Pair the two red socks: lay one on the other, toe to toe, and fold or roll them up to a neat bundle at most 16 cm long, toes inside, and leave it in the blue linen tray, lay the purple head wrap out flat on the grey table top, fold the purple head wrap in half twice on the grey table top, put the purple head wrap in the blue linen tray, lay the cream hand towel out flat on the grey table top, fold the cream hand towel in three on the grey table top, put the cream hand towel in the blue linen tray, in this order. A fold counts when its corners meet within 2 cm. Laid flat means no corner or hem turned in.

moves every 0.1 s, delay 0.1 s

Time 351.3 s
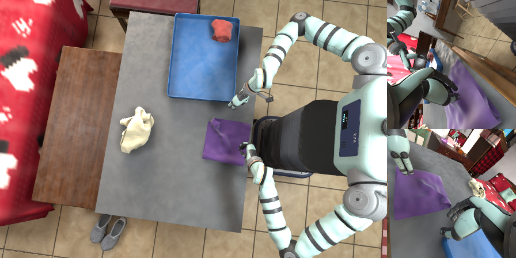C584 R544787311509599492410505456026t513520604i518558605m503559605e604746385 L551793263461592504491500400001t513467604i518451605m503456605e585745168

R493504496502483500500 L503498513500498499500t500497500i500505500
R493504495502483500500 L502499514500498499500i500502500
R493505495502484500500 L502500514500498499500t500494498i500503498m500502499
R494506496503484500500 L502500514500498500500t501490496i499505497m500503498
R494507495503484500500 L502500515500498500500t501489496i499506497m501504498
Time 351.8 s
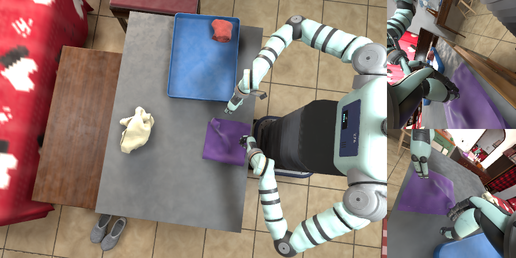C584 R540790308511599500429508430026t513520604i518558605m503559605e599745381 L551793270463593502495500400000t513464605i518455606m503458605e582749175

R494508494503484501500 L502501515500497499500i499507498
R494508494502484501500 L502502515500497499500
R494509494502484501500 L502503515500498500500m500503499
R495510494503483501500 L502503516500498500500
R495510493503484501500 L502504516500497499500
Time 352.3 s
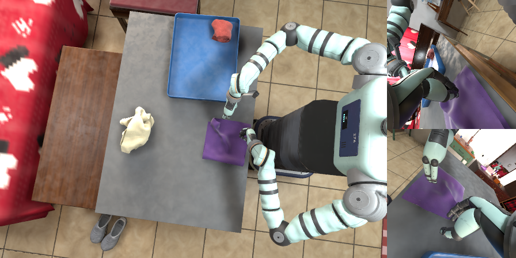C584 R536795305509599508454511412026t513520604i518558605m503559605e593746374 L552795279464593500499500400000t513462604i517455605m504459605e580754183

R495510494503485502500 L502504515i500506498m500502499
R496509495502486502500 L502503513501498500500t501492497
R497506496502490502500 L502502510501498500500
R498504496501494501500 L501501507
R500501498501497500500
